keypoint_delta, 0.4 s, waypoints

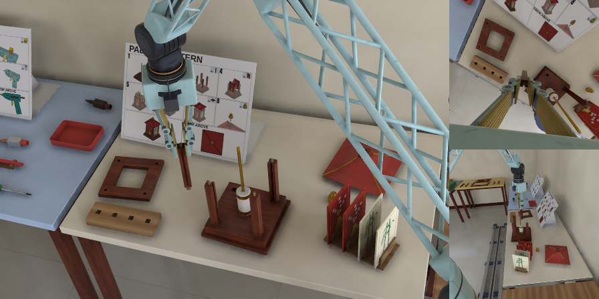R -221 1088 1141, -2 100 1, 99 2 10, 19. Base. Camera 1318, -7 70 72, 99 10 0

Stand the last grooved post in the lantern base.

R599494510525500508486499487 B500500500
